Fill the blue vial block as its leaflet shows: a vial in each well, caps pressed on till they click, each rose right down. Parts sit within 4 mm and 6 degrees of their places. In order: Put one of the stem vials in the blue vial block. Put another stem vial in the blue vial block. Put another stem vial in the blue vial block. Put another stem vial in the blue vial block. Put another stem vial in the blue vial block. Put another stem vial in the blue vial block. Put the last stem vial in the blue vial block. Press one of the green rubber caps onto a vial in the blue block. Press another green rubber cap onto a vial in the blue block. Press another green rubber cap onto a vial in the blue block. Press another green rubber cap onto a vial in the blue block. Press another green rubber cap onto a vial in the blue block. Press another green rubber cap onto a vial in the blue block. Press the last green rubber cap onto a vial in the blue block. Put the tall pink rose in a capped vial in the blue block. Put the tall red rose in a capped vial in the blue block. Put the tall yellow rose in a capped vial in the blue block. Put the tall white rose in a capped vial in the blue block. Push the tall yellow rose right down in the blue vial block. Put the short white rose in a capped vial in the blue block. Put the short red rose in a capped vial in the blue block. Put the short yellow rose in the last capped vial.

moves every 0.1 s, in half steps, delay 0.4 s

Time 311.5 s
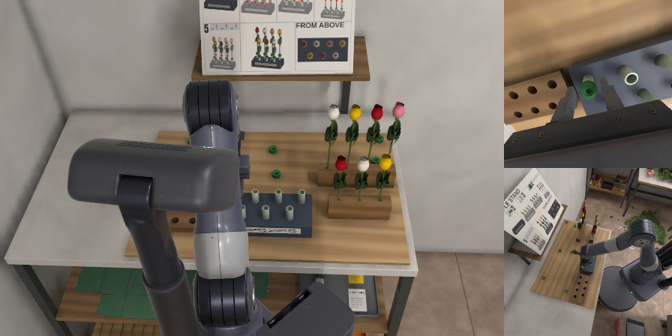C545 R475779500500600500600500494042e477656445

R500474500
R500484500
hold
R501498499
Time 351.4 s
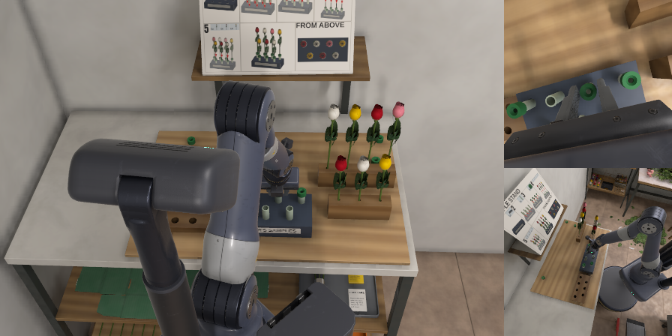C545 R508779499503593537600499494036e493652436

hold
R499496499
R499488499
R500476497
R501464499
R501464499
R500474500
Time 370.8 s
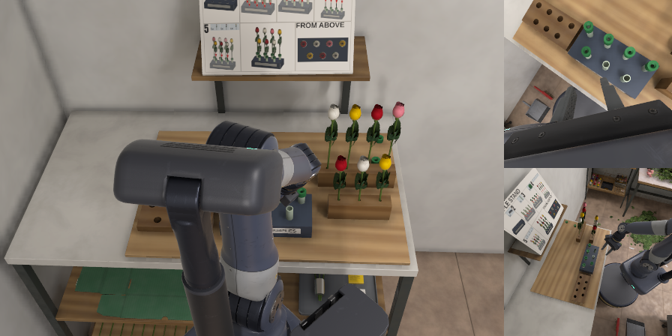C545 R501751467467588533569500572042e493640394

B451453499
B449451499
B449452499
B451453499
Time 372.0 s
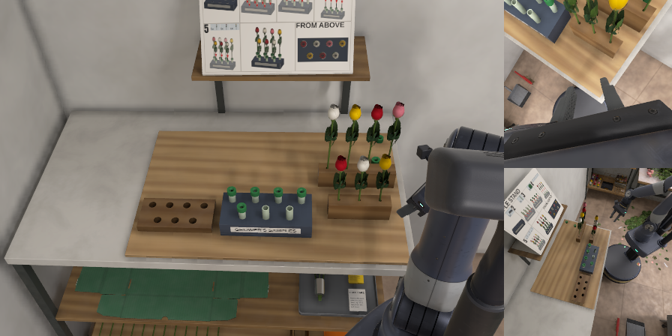C545 R586751459467588533570500572042e576640387

B486487500
B492492500
hold
hold
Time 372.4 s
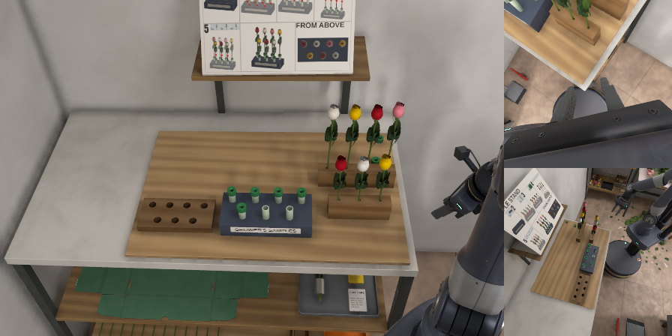C545 R606751457467588533570500571042e598640384

hold
hold
hold
R503502511500496500500
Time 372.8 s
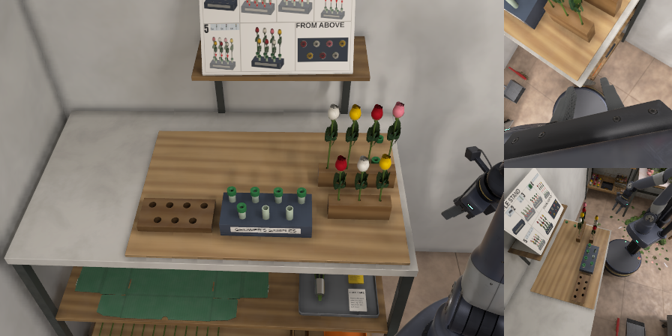C545 R608751457467588533570500571042e601640384

R502506526500492500500
R506512547500486500500
R509516564501480501500
R511520572501478501500
R511522572501476501500
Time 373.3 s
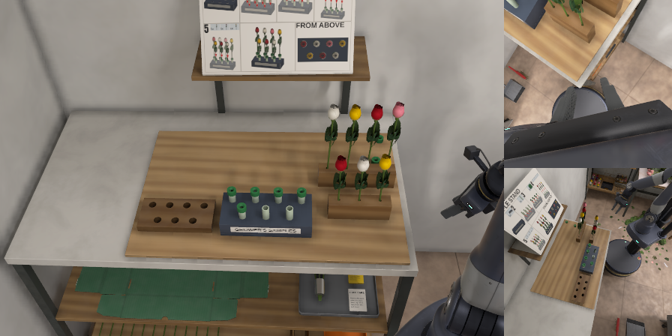C545 R608751459466588532569500573042e601640385

R514522572501476501500
R514520572501476501500
R513520574501476501500
R511520575501476501500
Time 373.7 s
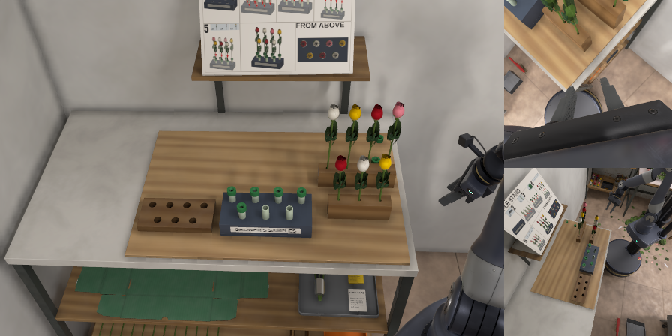C545 R610755473461588527557500582042e608642401

R513520577501476501500
R514520578501476501500
R513520577501478501500
R509522575501478501500
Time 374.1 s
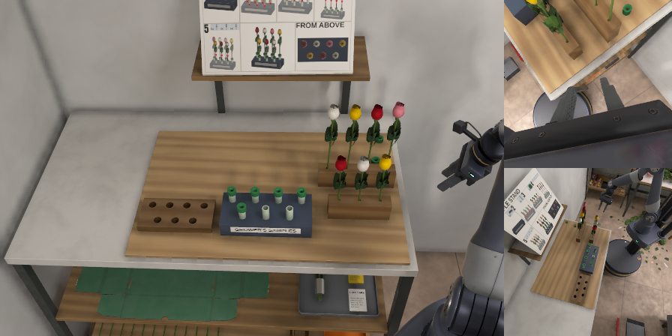C545 R612760489456587519540500591042e615649419

R497526572500480500500
R488528568500482500500
R476530562503486500500
R468532562503488500500
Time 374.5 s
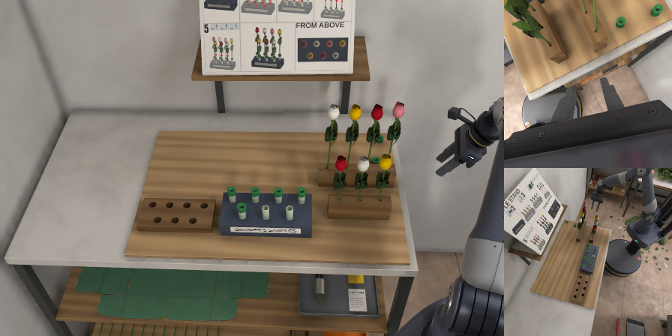C545 R615764506452587511523500597042e619660435

R464534560500488500500
R461536560500490500500
R458536560501490501500
R459538559503490500500
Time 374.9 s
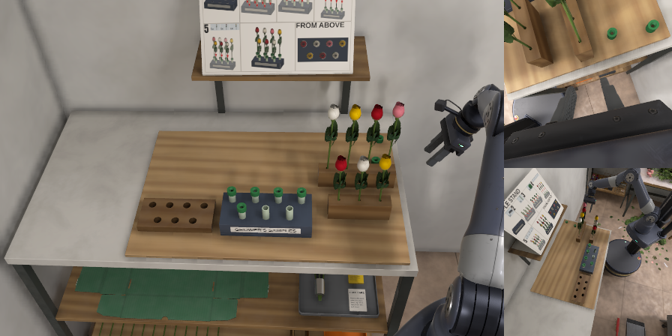C545 R611771521451587505510500599042e620673449

R459540559501490499500
R462534553500490500500
R474524539501492501500
R487514524501496501500
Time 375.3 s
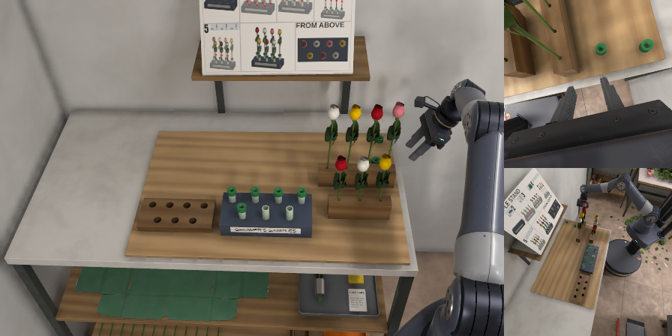C545 R601780536450587500500500600042e615692462

R494504511
hold
hold
hold
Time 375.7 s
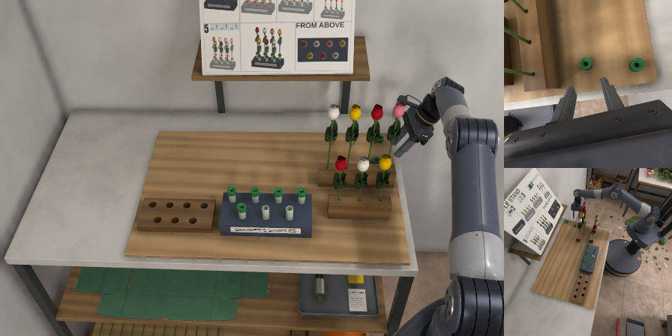C545 R595786545450587497494501600042e613705468

hold
hold
R501496496
hold
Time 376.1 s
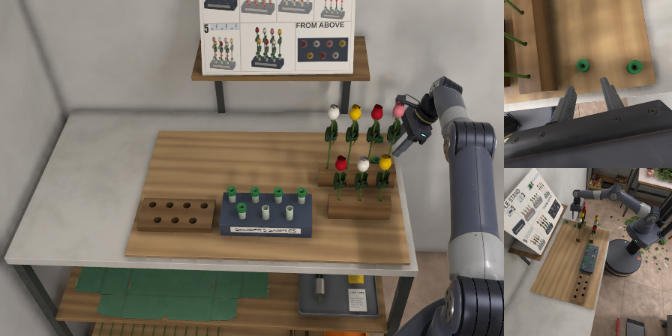C545 R595786546450587497494500600042e612709469

hold
hold
R494502497
R487506498
R475510497
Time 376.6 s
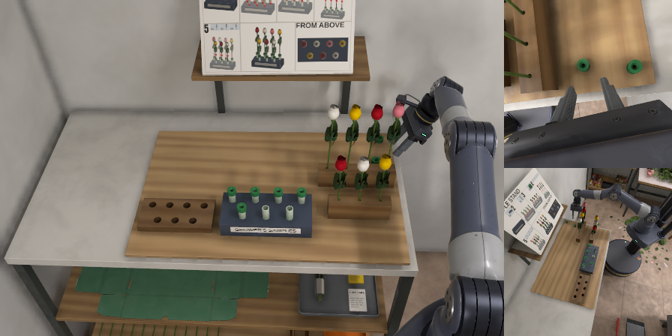C545 R595786546450587497494500600042e612708468

R465516495501498499500
R461518494
R463522494
R468526495
R476530495
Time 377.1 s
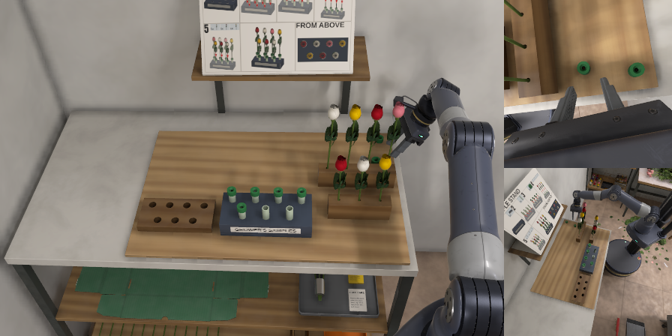C545 R592788546450587497495500600042e611708469

R486524497
R492516497
R496506499
hold
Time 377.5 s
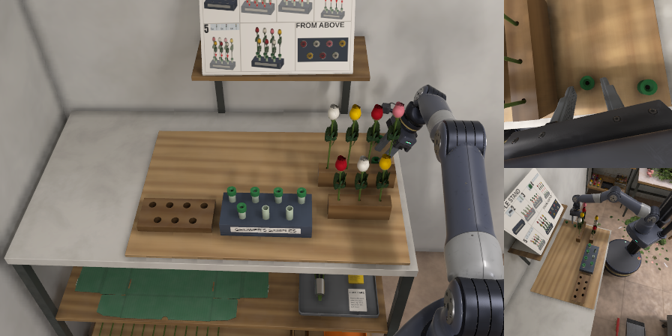C545 R584793545451587497494500600042e607708469

hold
hold
R501498499500500500460
R500498497500500500460
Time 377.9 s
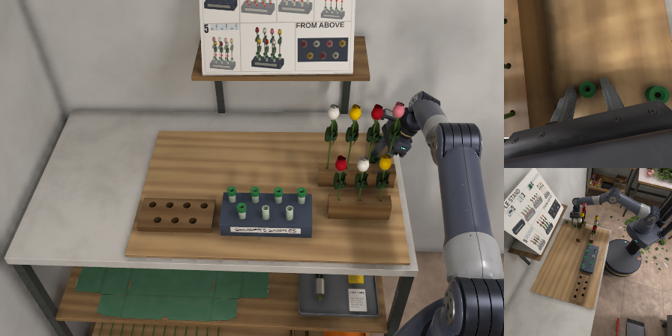C545 R582797544451587497494500600042e605710470

R500498497500500500461
hold
hold
hold
hold
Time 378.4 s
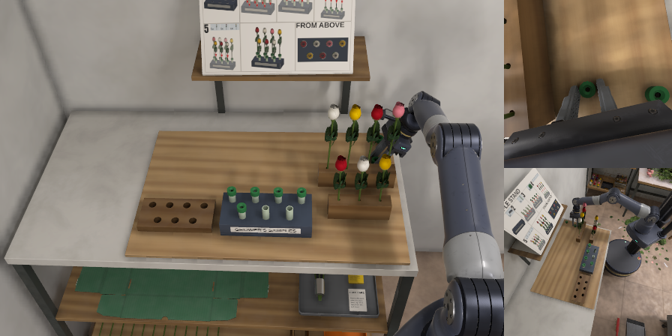C545 R582797544451587497494500600026e606710470

hold
R507488499
R517474497
R535458494
R550448488
R563444481500502500500
R565444476499504501500
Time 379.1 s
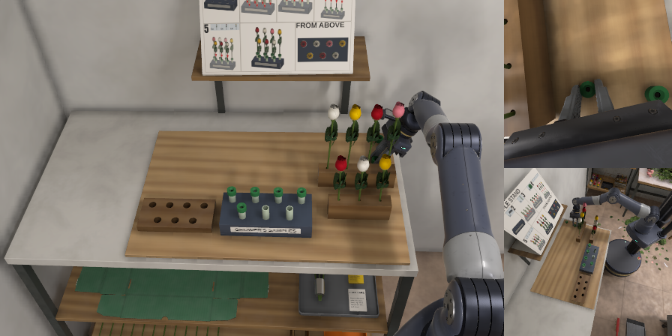C545 R583796544451587497494500600024e606710470

R567446471
R559454466500502500500
R540462450500504500500
R520472431500504500500
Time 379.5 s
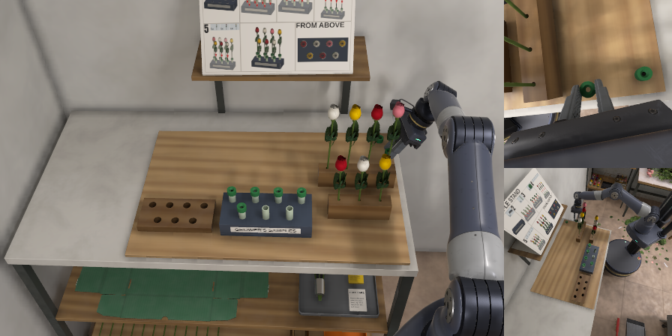C545 R593787543451587497494500600024e611703467

R503482417500504500500
R492488411499504499500
R490490409
R492488408500502500500
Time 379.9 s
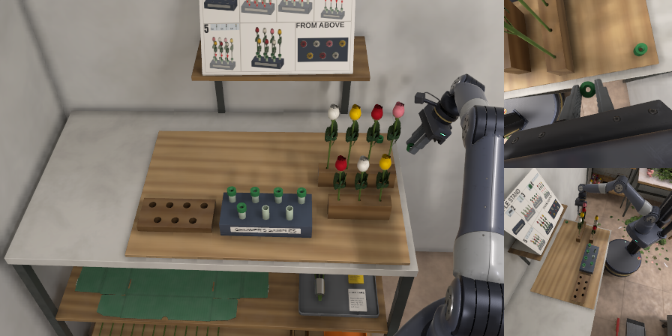C545 R605777535450586499497500600024e617691461

R490486409500504500500
R489486411499504499500
R487488412499504499500
R487490409499504501500
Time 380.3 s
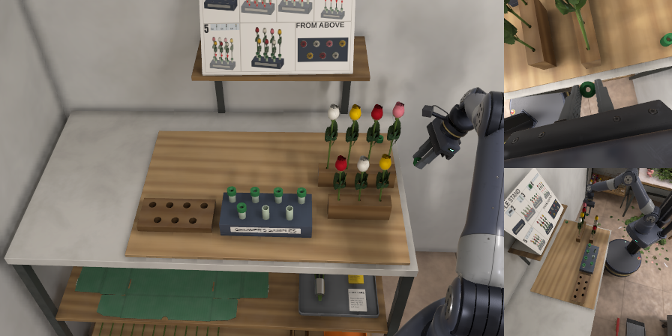C545 R605774517450587500500500600024e617674450

R489490408499504501500
R492488408
R492488411500502500500
R490490409500504500500
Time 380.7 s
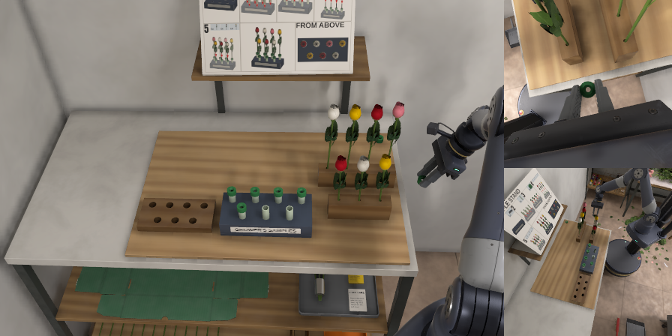C545 R603771497451587502504500600024e615661438

R482492420499504499500
R470494434499504499500
R448496458500506500500
R431496478499508501500
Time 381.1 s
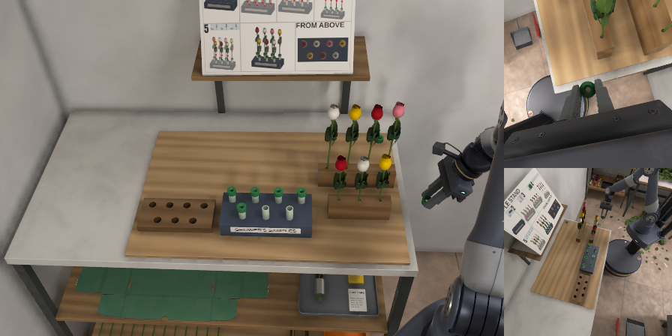C545 R601769477450587504507500600024e614652425

R417498491499508501500
R412498498500508500500
R410498498501508501500
R410498498501508501500
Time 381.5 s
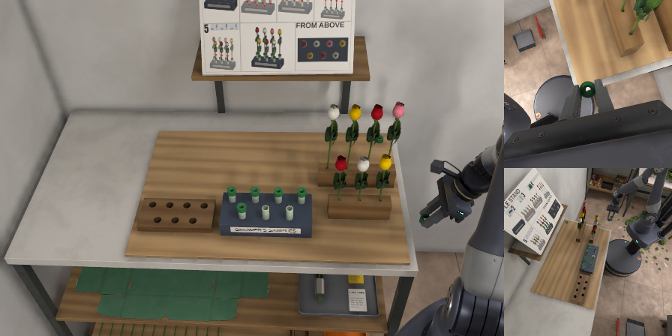C545 R595768463451587506511500599024e610647415

R408498500501508501500
R408498500499508501500
R408500500499508501500
R407500501501510501500
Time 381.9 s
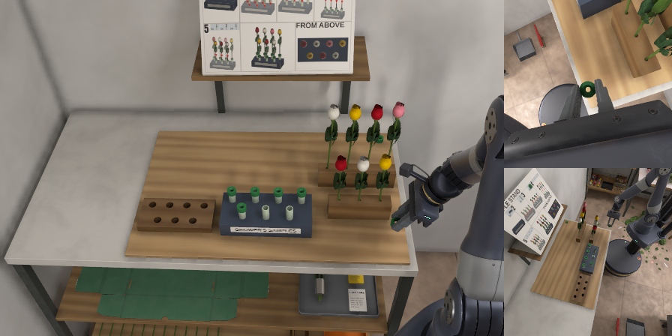C545 R576768461451587508517500599024e601645412

R408500500501510501500
R411498500501508501500
R409498507500506503500
R411500517499506501500
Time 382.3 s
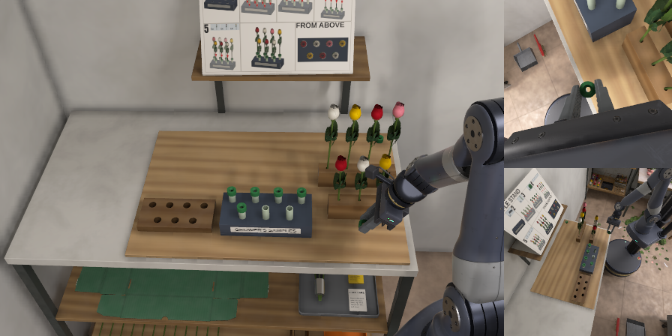C545 R556768460452587511523500597024e593645411

R416500531
R423498541501502501500
R424498548501502501500
R426500552
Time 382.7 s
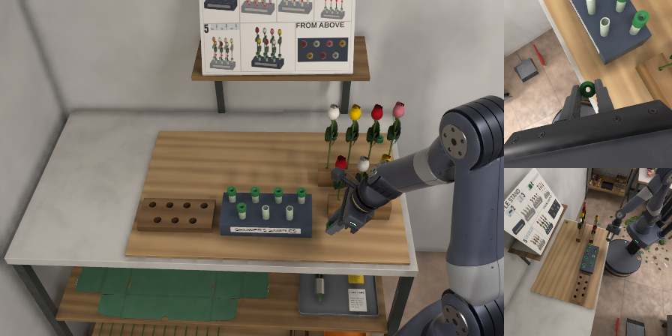C545 R536768460453587515529500596024e584646411

R424504557
R428506555
R437512553
R448518550
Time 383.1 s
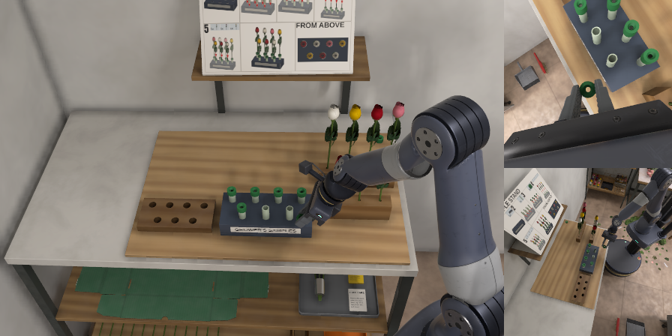C545 R518768468453587515531500595024e575650416

R470520532
R493518513
R501510501
R503504500
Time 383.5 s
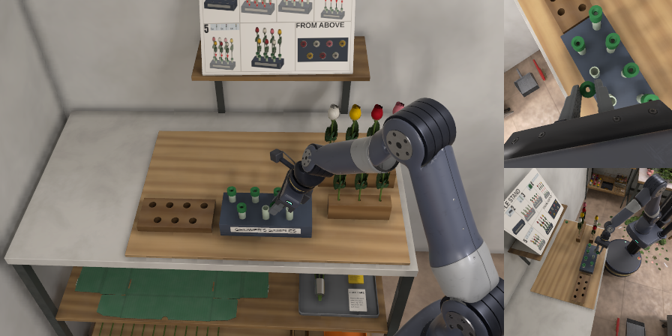C545 R502770479453587515531500595024e566658424

hold
hold
hold
hold
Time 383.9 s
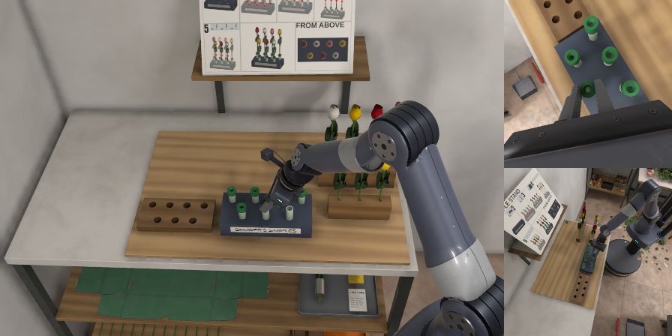C545 R498774484453587516531500595024e562662428

hold
R503498500
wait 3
R501500499
R501502499
R503506497
R503506497
R501506499
R500506500
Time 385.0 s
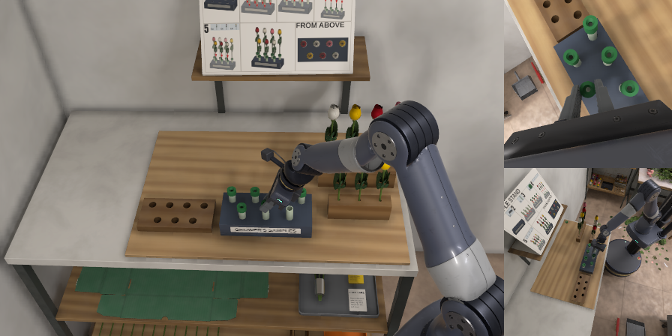C545 R498774484453587516531500595024e562662429

R503510500
R504512499
hold
R500504500
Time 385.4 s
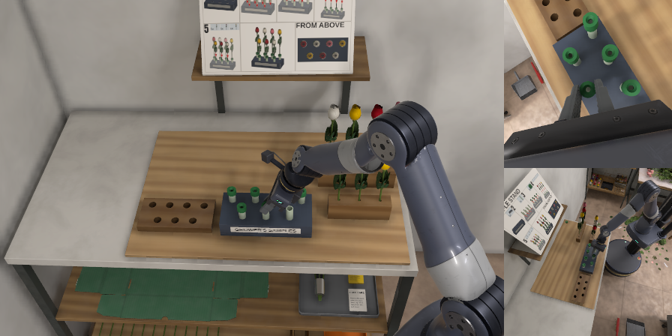C545 R498775484453587516531500595024e562663429

hold
R501500499
hold
R501504499
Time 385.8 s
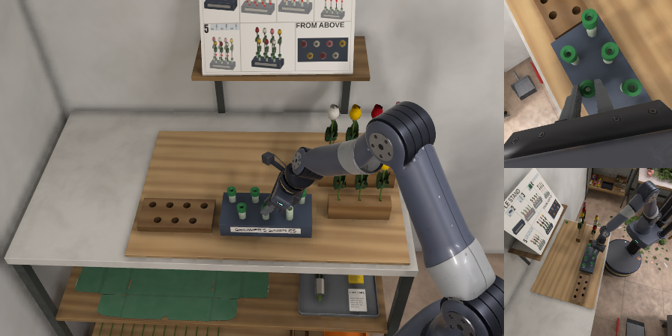C545 R498777484453587516531500595023e561664430

R501508499
R501510499
R500512497
R500514497
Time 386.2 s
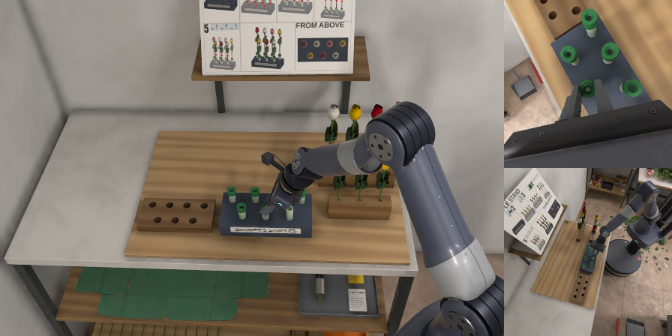C545 R498777484453587516531500595023e561664430

R500516497
hold
hold
R501510499
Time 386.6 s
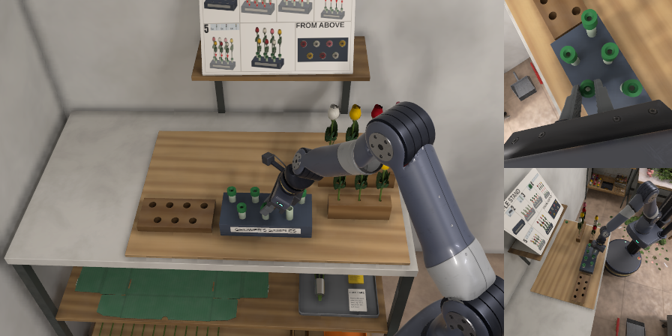C545 R498777484452586516531500595023e561664430

R503504497
R501494496
R500482497
R500478500
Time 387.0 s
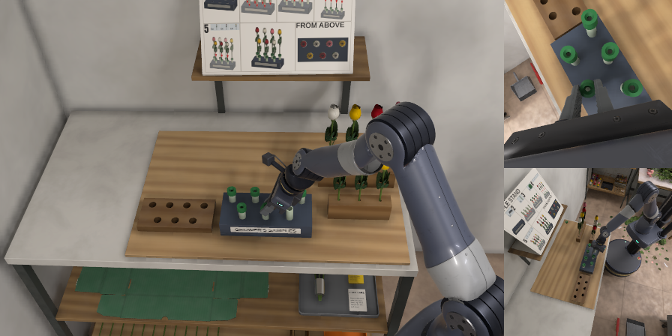C545 R498777484452586516531500595023e561664430

R501482501
R503490500
hold
hold
